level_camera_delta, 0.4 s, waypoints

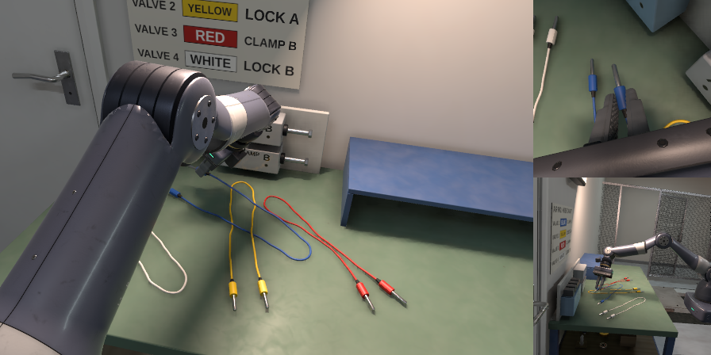R -109 488 743, -50 82 29, 49 -1 87, 12. Base. Camera 555, 3 56 83, 100 -6 0

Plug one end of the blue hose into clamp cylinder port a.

R503498498499515500488 B500500500
